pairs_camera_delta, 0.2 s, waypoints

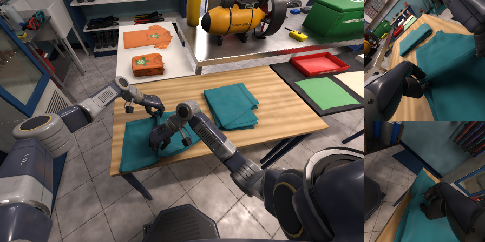R -90 119 656, -2 60 80, -97 18 -16, 2, tips 17 45 121, 21 62 125, 4 61 125, -13 59 122, -27 58 109. L -130 -29 770, 5 59 81, -97 22 -10, 2, tips 17 -44 122, 21 -61 126, 4 -60 125, -13 -56 122, -27 -57 109. Base. Camera 1444, -1 -60 -80

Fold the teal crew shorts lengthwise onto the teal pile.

R: position x=+1 y=-12 z=-16 rotation rx=+0.0 ry=+0.3 rz=-0.6 grip=-1 thumb thumb_x=+1 thumb_y=+19 thumb_z=-9 index index_x=-1 index_y=-16 index_z=-6 middle middle_x=+0 middle_y=-7 middle_z=-3 ring ring_x=+0 ring_y=-1 ring_z=+0 little little_x=+0 little_y=+0 little_z=+0 | L: position x=-2 y=-12 z=-16 rotation rx=-0.4 ry=-0.9 rz=+0.4 grip=-2 thumb thumb_x=+2 thumb_y=-22 thumb_z=-11 index index_x=-1 index_y=+17 index_z=-6 middle middle_x=+0 middle_y=+8 middle_z=-4 ring ring_x=+0 ring_y=+1 ring_z=+0 little little_x=+0 little_y=+0 little_z=+0 | base forward=+0 left=+0 turn_left=+0.0
